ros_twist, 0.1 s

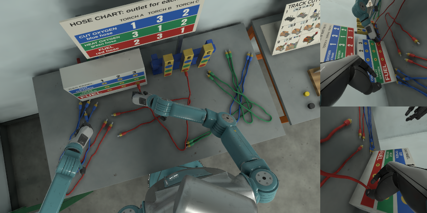R 572 96 103, 60 -12 -79, 22 97 2, 10, tips 15 29 124, 15 65 125, 7 44 74. L 451 386 237, 52 35 -78, -56 83 0, 9, tips 15 -30 124, 15 -64 125, 6 -44 74. Base. Camera 264 85 1274, 18 -5 -98, -26 -96 0

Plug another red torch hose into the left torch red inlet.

right_twist: {linear: {x: -0.076, y: -0.219, z: 0.098}, angular: {x: 0.00, y: -0.02, z: -0.12}}
right_gripper: {position: 0.010}
right_thumb: {thumb_x: 0.000, thumb_y: 0.000, thumb_z: 0.000}
right_index: {index_x: 0.000, index_y: 0.000, index_z: 0.000}
right_middle: {middle_x: 0.000, middle_y: 0.000, middle_z: 0.000}
left_twist: {linear: {x: 0.075, y: -0.181, z: -0.141}, angular: {x: -0.07, y: 0.04, z: 0.79}}
left_gripper: {position: 0.009}
left_thumb: {thumb_x: 0.000, thumb_y: 0.000, thumb_z: 0.000}
left_index: {index_x: 0.000, index_y: 0.000, index_z: 0.000}
left_middle: {middle_x: 0.000, middle_y: 0.000, middle_z: 0.000}
cmd_vel: {linear: {x: 0.000, y: 0.000}, angular: {z: 0.00}}
